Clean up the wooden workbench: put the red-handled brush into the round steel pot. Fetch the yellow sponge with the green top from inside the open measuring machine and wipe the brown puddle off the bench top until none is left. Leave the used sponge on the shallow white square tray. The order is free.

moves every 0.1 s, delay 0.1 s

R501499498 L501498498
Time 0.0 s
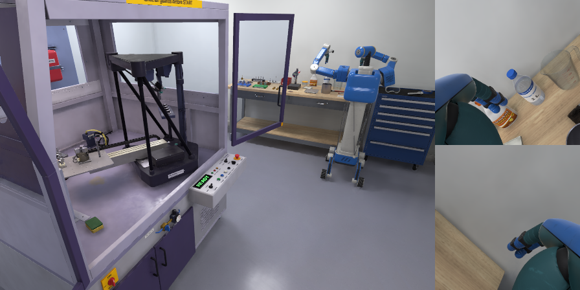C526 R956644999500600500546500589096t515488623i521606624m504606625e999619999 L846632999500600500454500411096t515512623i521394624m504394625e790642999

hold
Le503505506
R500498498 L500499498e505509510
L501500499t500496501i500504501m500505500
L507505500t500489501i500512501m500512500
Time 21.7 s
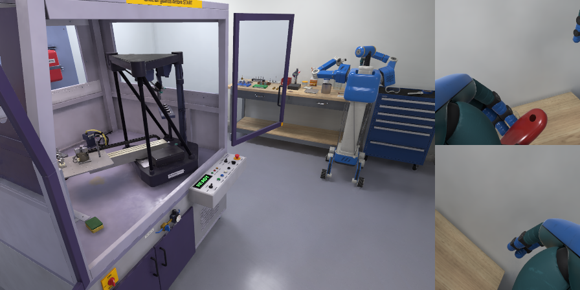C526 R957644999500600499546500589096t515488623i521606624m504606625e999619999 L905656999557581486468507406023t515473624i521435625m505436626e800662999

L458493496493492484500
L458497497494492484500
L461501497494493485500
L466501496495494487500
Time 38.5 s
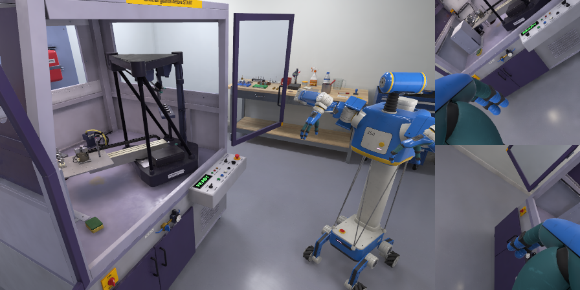C526 R630661606500600500417500444096t515488623i521606624m504606625e641629702 L708654513499600500598501480096t515509624i521397625m504398625e795655498

B526494500
B530493501
B534491501
B538490501
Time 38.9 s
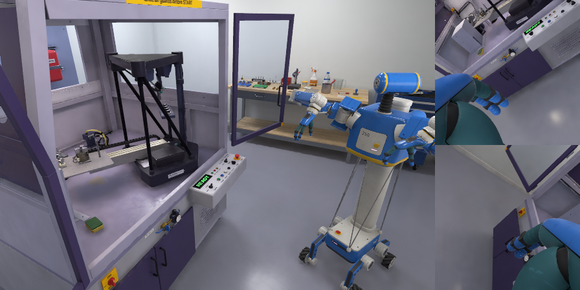C526 R618662602500600500417500444096t515488623i521606624m504606625e629629698 L697654509499600500598501480096t515509624i521397625m504398625e783655493

B542489501
B545489501
B549488501
B553487501
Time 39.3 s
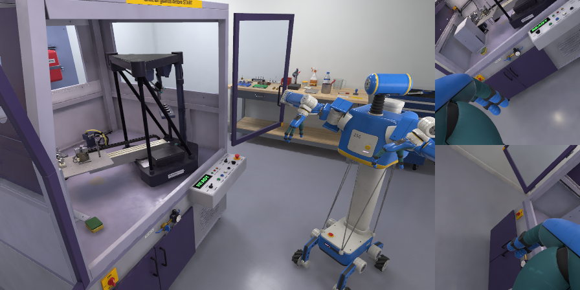C526 R601662595500600500417500444096t515488623i521606624m504606625e611629691 L679654502499600500598500480096t515509624i521397625m504398625e765655487

B556485501
B559485501
B562484502
B564484502
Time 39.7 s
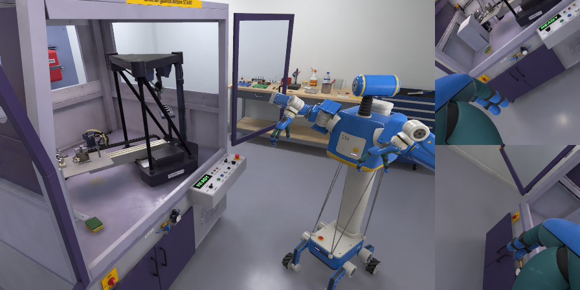C526 R578662586500600500418500443096t515488623i521606624m504606625e587629681 L657654494499600500598501481096t515509624i521397625m504398625e742655478

B566483502
B569482501
B571482501
B572482502
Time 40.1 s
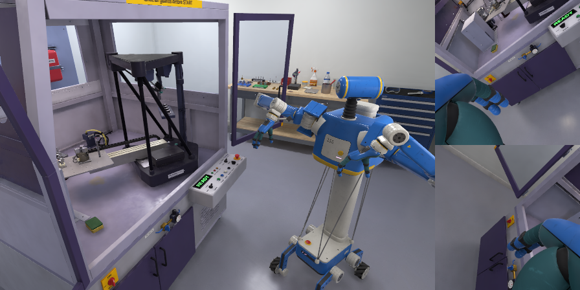C526 R551662575500600500418500443096t515488623i521606624m504606625e559629671 L630654483499600500598501481096t515509624i521397625m504398625e715655468

B574481502
B574481502
B576481502
B576481502
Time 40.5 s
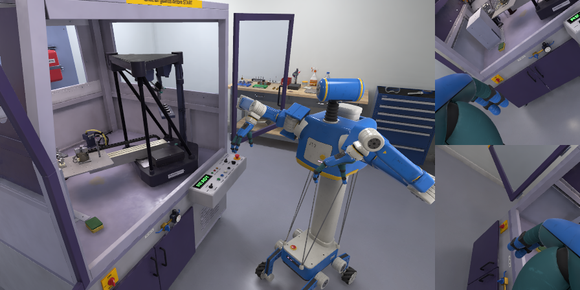C526 R521662563500600500418500442096t515488623i521606624m504606625e528629658 L601654472500600500598500482096t515509624i521397625m504398625e685655457

R500499501 B575480501
B576480501
B576481502
B575481502
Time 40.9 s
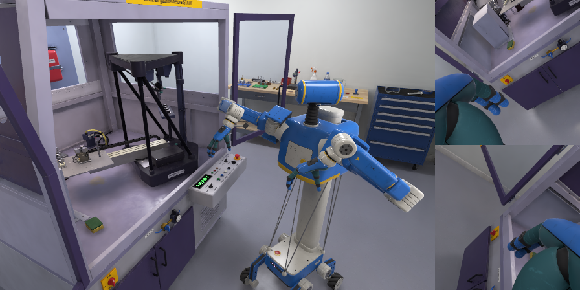C526 R490662551500600500419500442096t515488623i521606624m504606625e497629646 L570654460500600500598500482096t515509624i521397625m504398625e655655445

B573481502
B573481502
B572482502
B569482501
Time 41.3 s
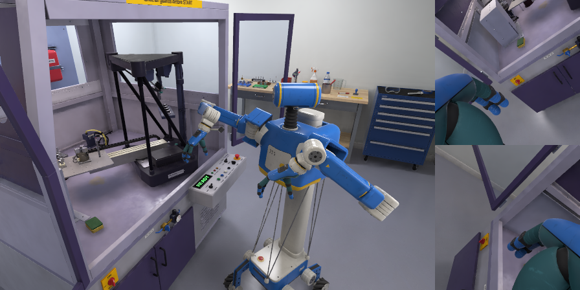C526 R460662538500600500419500442096t515488623i521606624m504606625e467629634 L541654448500600500598500483096t515509624i521397625m504398625e626655434

B568483501
B566483502
B564484502
B560484501
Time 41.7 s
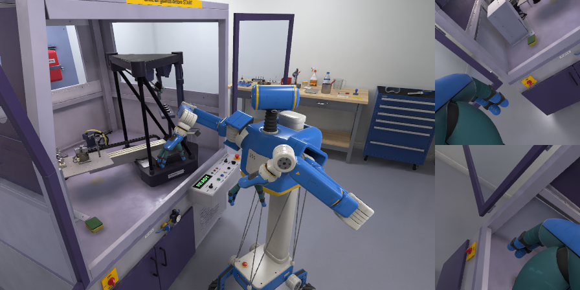C526 R433662527500600500419500441096t515488623i521606624m504606625e440629623 L514654437500600500599500483096t515509624i521397625m504398625e600655424

B559485501
B556486501
B552487501
B549488501
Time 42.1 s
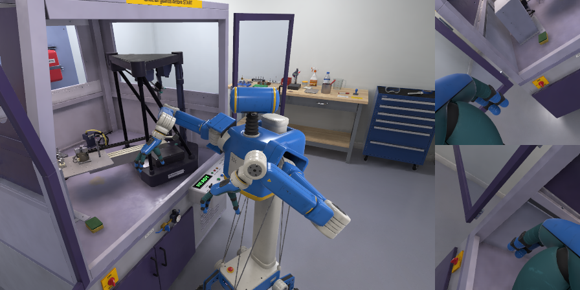C526 R410662518500600500419500441096t515488623i521606624m504606625e417629614 L491654427500600500599500483096t515509624i521397625m504398625e578655415

B545489501
B542489501
B537490501
B533491501
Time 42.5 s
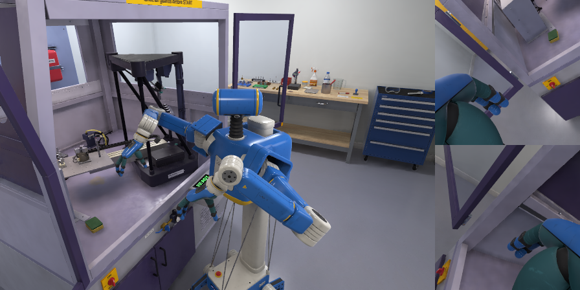C526 R393662510500600500419500441096t515488623i521606624m504606625e400629606 L474654420500600500599500484096t515509624i521397625m504398625e562655408

B529493501
B525494501
B521495500
B516495500
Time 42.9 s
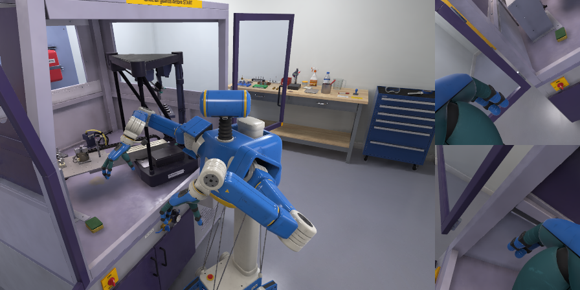C526 R381662505500600500420500440096t515488623i521606624m504606625e390629602 L463654415500600500599500484096t515509624i521397625m504398625e551655404

B511497500
B507498500
hold
hold
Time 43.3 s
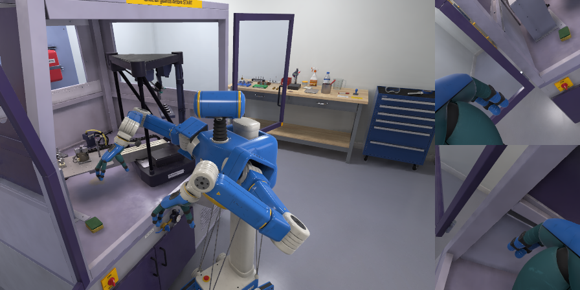C526 R377662503500600500420500441096t515488623i521606624m504606625e386629601 L459654414500600500599500484096t515509624i521397625m504398625e548655402

hold
hold
hold
hold
